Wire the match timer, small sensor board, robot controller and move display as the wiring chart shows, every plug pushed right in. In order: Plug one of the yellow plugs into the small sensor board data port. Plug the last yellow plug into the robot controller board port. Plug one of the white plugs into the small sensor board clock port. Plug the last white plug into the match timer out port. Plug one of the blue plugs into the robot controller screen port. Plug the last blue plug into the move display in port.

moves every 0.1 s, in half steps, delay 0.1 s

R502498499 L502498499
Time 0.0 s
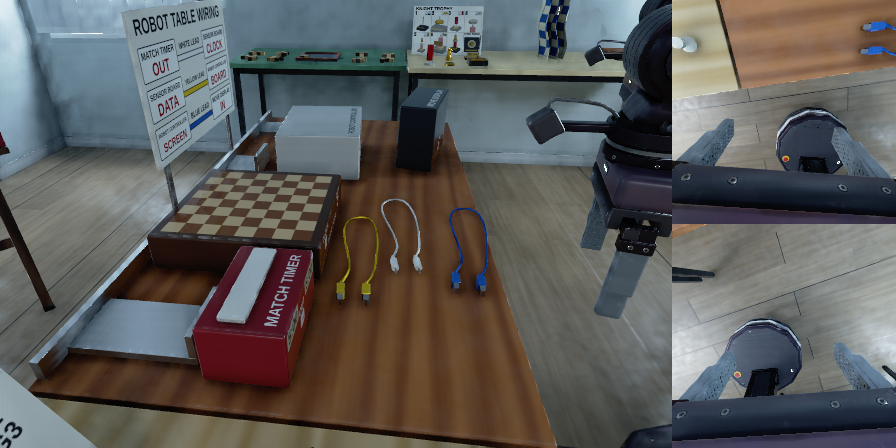C530 R626571427500600500536500593110e715520407 L566571336500600499536500593110e653518309

B502500501
B507499503
B515498506
B522496509
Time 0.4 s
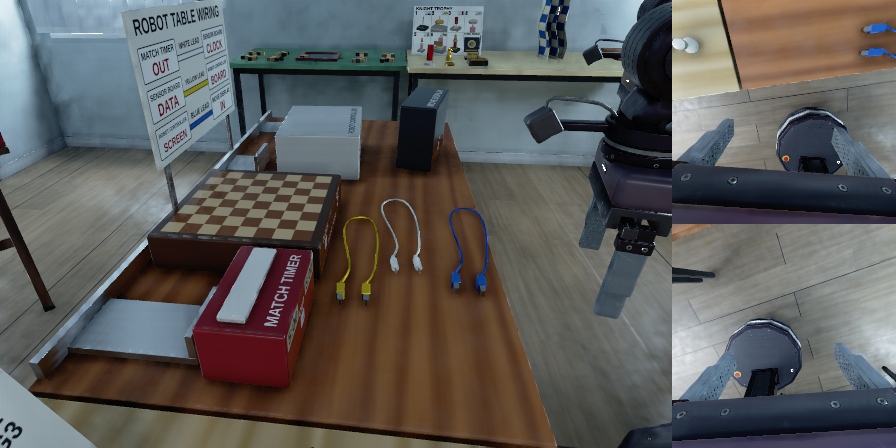C530 R624570427500600501536499593110e713520408 L565570336500600500536500593110e652518309

B529495511
R499502503 B535495514
B540495516
B544494518
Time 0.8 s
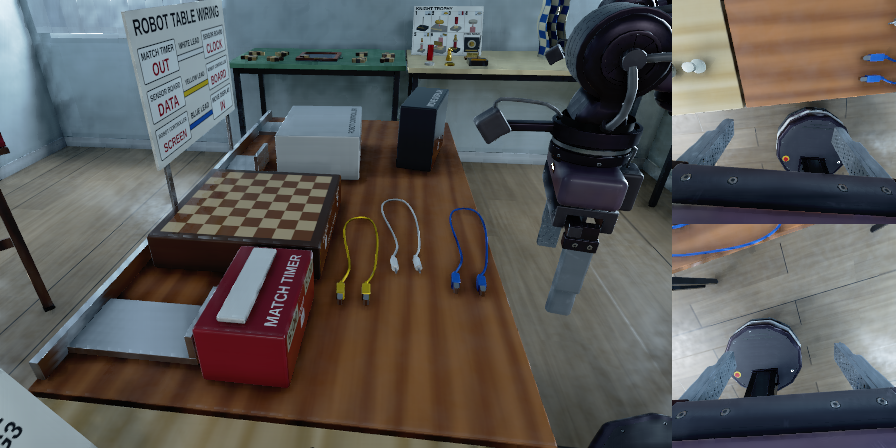C530 R609571431500600500532500595110e700520415 L553571338500600499532500595110e642518314

B547493519
B549493520
B551493520
B551493520
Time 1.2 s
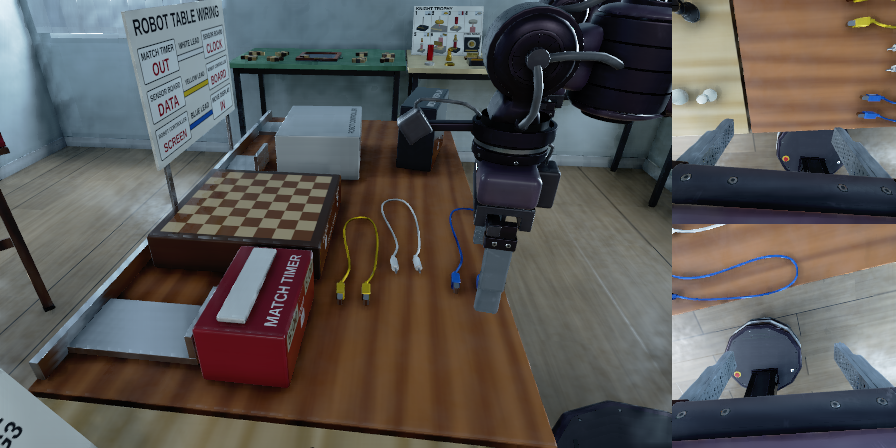C530 R585571435500600500526500596110e678520424 L535571339500600499526500596110e626518320

B550493520
B548493520
B544494518
B540495516
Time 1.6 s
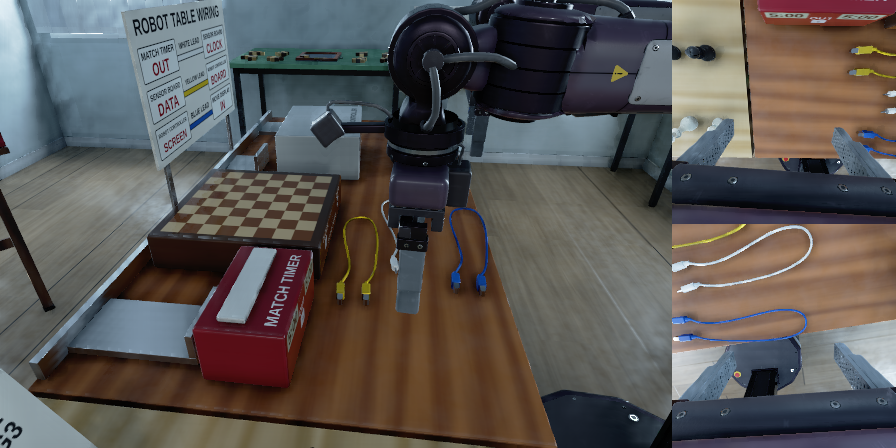C530 R560571438501600500520500598110e654520433 L516571339501600499520500598110e608518326

B535495514
B530495512
B524496510
B517498507
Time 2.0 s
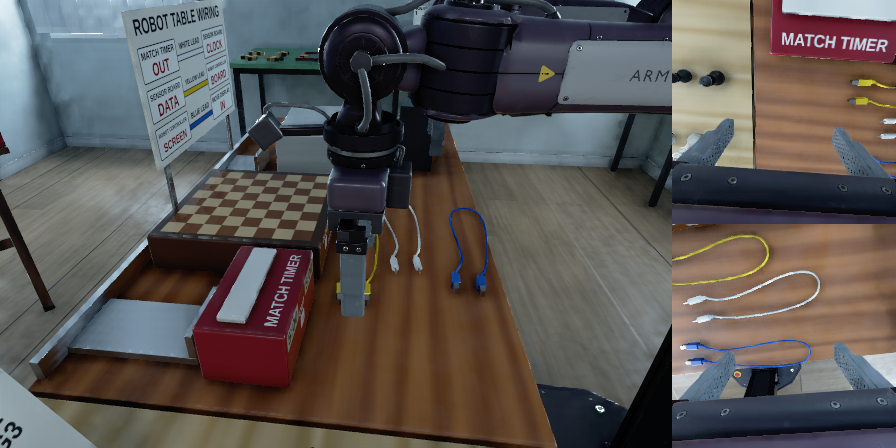C530 R543571439500600500516499599110e636520438 L503571338501600500516500599110e595518329

L504498500 B509499504
hold
hold
hold
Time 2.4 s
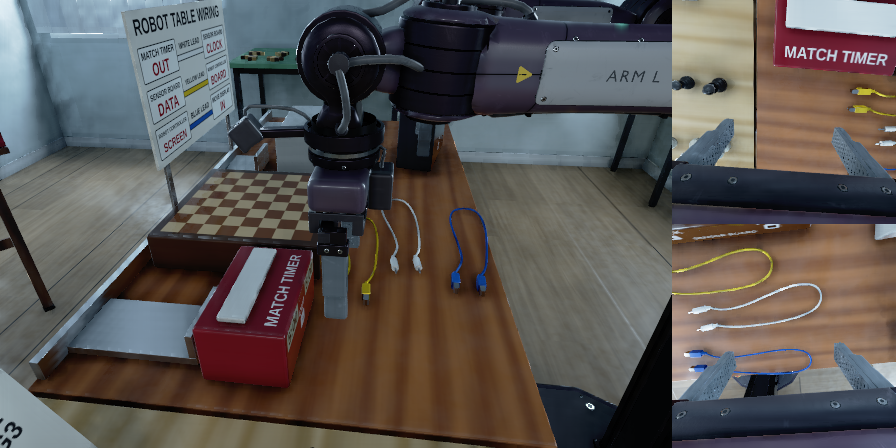C530 R539571439500600500515499599110e631520440 L501571338501600500515500599110e592518330

hold
hold
hold
hold
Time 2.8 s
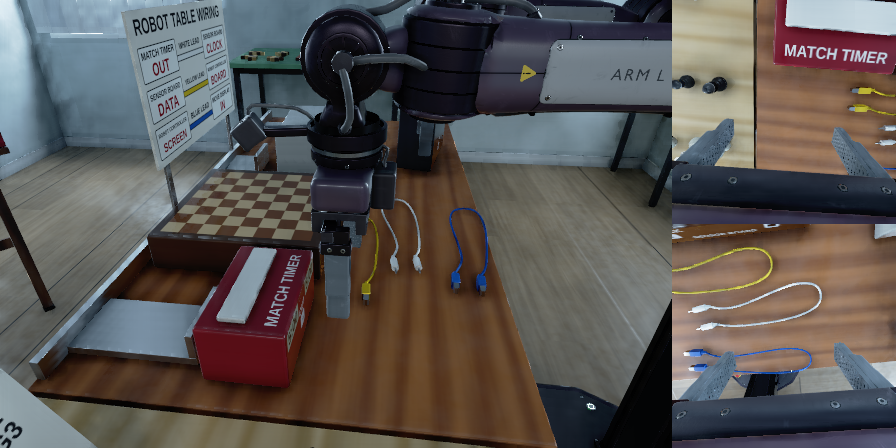C530 R539571439500600500515500599110e630520440 L501571338501600500515500599110e591518330

hold
hold
hold
hold
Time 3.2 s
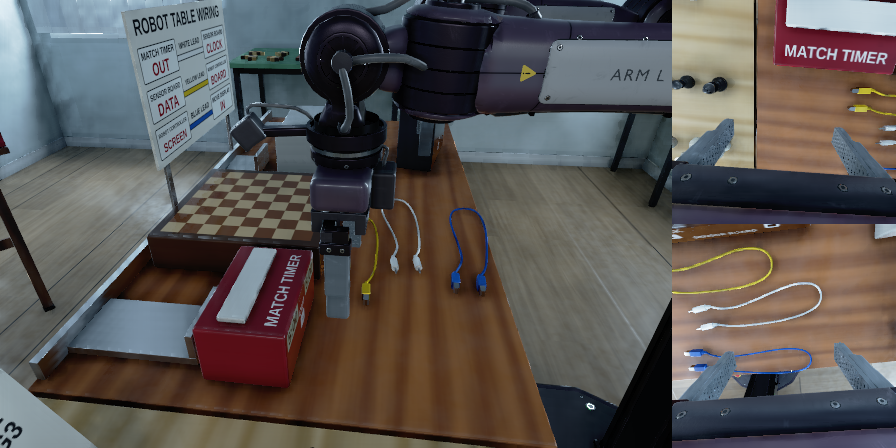C530 R540571439500600500515500599110e630520440 L501571338500600500515500599110e591518330

hold
hold
hold
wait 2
R502508499e496512500 L503508501e496512500
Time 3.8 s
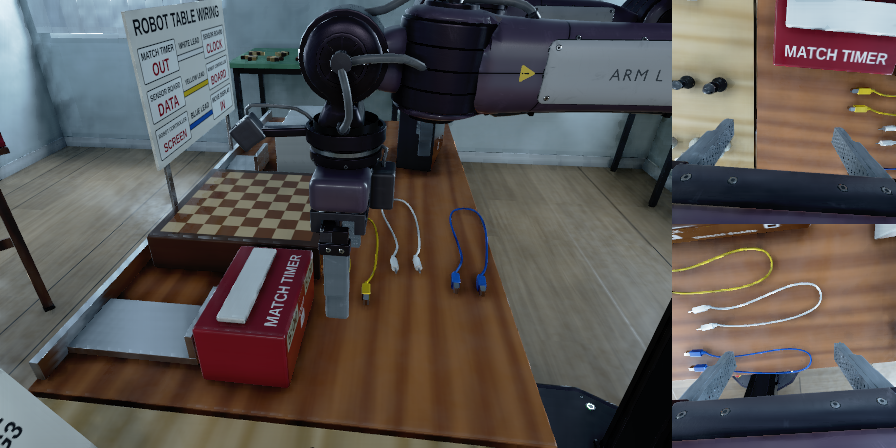C530 R539571439500600500515500599110e630520440 L501571338500600500515500599110e591518330

R502522499e496526500 L502522499e496526500
R501534502e496538500 L502534499e496536500
R501544502e496540500 L500544500e496540500
R503552501e497542499 L501550502e496540500
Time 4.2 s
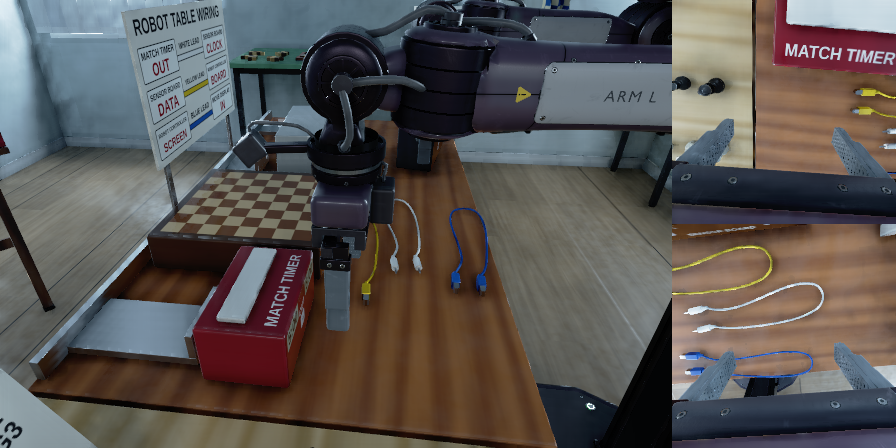C530 R539576439500600500515499599110e630525440 L501576338500600500515500599110e591523330

R502546499e497540499 L503544501e496540500
R502536499e497540499 L503536501e497538499
R502538499e497540499 L502538499e496538500
R503538501e497540499 L502538499e496538500
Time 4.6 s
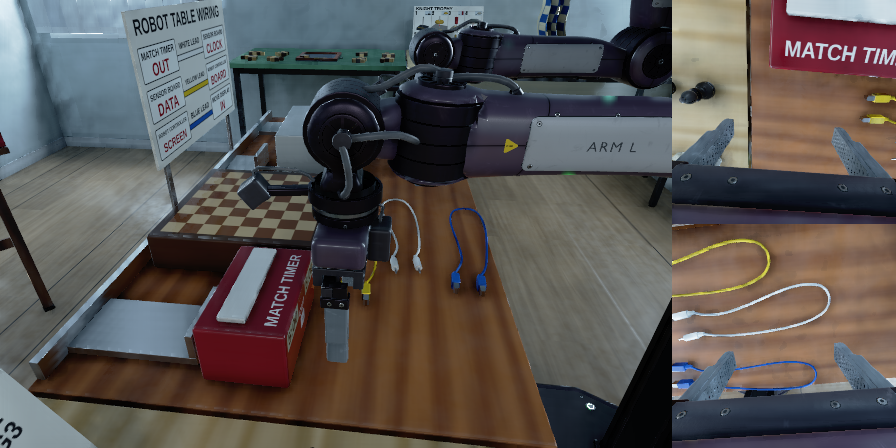C530 R539586439500600500515499599110e630534440 L501586338500600500515500599110e591532330

R503538501e496540500 L502538499e496538500
R502536499e496540500 L503536501e496538502
R502536499e496540500 L503536501e496538502
R503534501e496540500 L503534501e496538500
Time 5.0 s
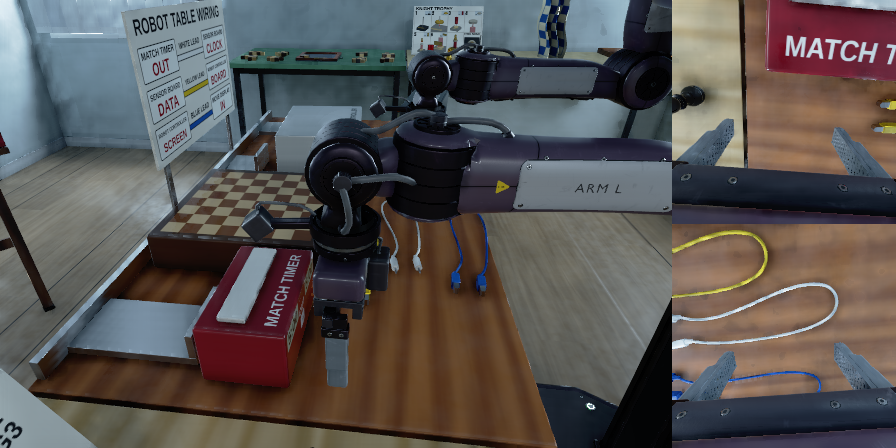C530 R540595439500600500515500599110e630543440 L501595338500600499515500599110e591541330

R503526501e496540500 L502524499e496538500
L502510499
hold
R502500499
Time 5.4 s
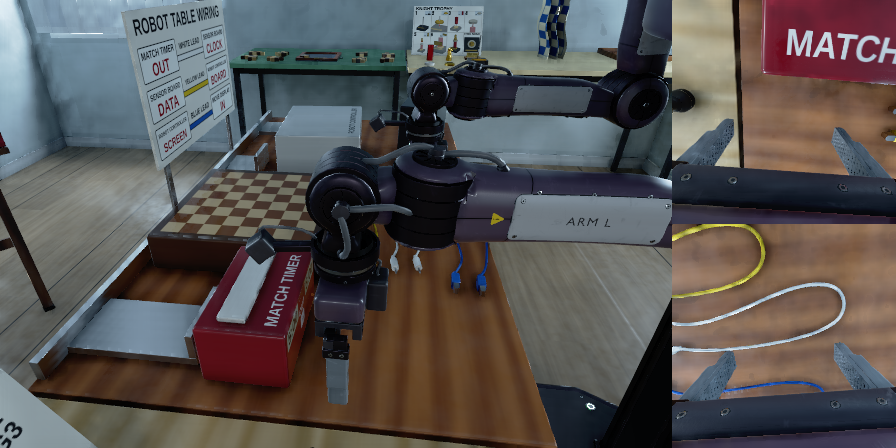C530 R540601439500600500515500599110e630550440 L501601338501600500515500599110e591549330

hold
hold
R496498502500500504500
R491496500500500509500
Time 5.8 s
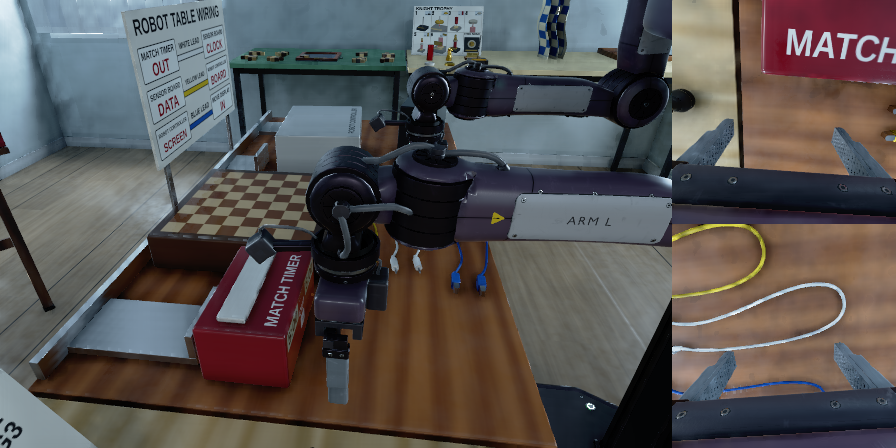C530 R540601439500600500515499599110e630550440 L501601338500600500515500599110e591548330

R488494499503500514500
R484492500503500519500
R481492499502500521500
R478492498503500526500
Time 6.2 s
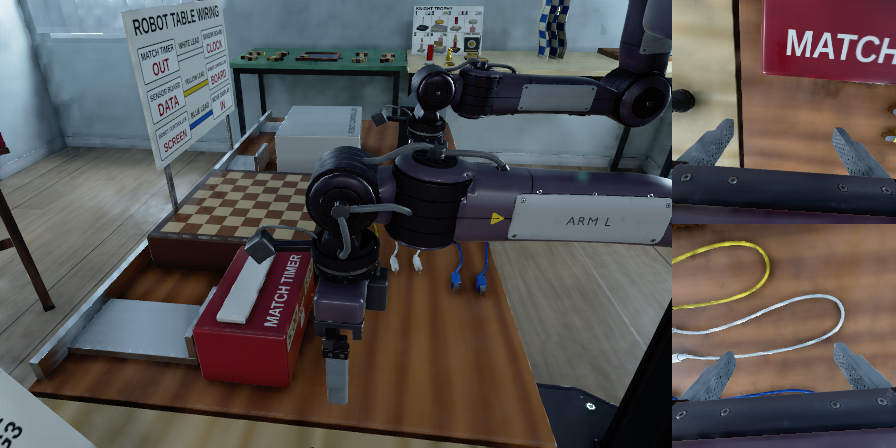C530 R536599439490599502515499599110e633550441 L501601338500600500515500599110e591548330

R476490497503500526500
R477490499504500525500
R476490497504500525500
R478490498502500524500
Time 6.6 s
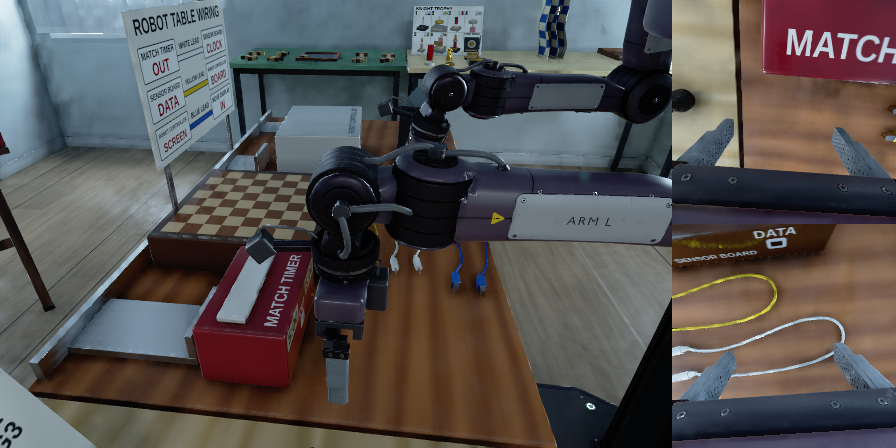C530 R531597439471596505515499599110e637549446 L501601338500600500515500599110e591548330

R481490499503500523500
R481490499502500521500
R484492500502500517500
R491494500501500511500
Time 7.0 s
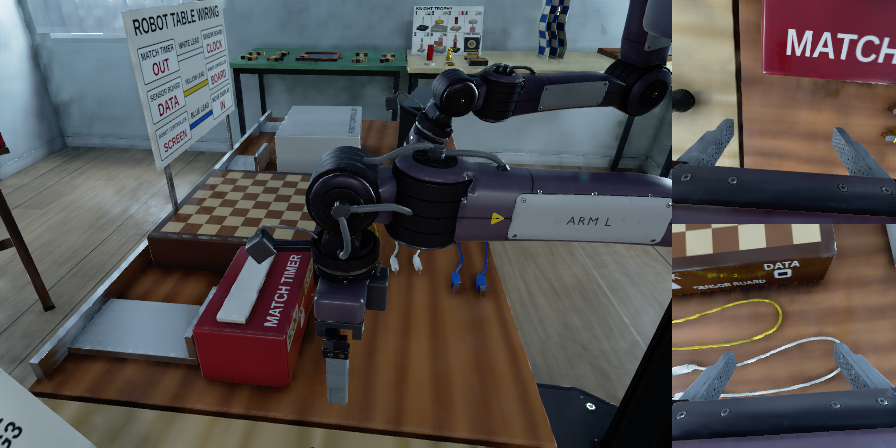C530 R526596438455589507515500599110e639548452 L501601338500600500515500599110e591548330

R496496500501500506500
hold
hold
hold
